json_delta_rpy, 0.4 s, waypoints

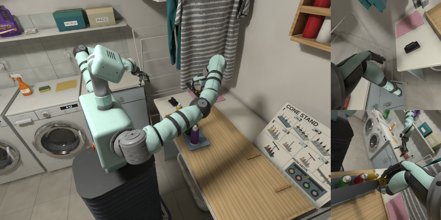R 533 17 319, 0 0 -100, -43 90 0, 22, tips 13 22 104, 20 57 105, 5 55 105. L 382 443 227, 0 0 -100, -94 -34 1, 81, tips 13 10 103, 18 -89 104, 3 -90 105. Base. Camera -52 -673 861, 38 70 -60, 86 -51 -6

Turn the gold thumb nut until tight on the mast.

{"right": {"position": {"x": -0.3, "y": -1.1, "z": -0.1}, "rotation": {"roll": -0.1, "pitch": 0.1, "yaw": -13.3}, "grip": 0.06, "thumb": {"thumb_x": 0.8, "thumb_y": 10.9, "thumb_z": -2.8}, "index": {"index_x": -1.1, "index_y": -4.0, "index_z": -0.9}, "middle": {"middle_x": 0.0, "middle_y": -5.2, "middle_z": -1.7}}, "left": {"thumb": {"thumb_x": 0.0, "thumb_y": -0.1, "thumb_z": 0.0}}}
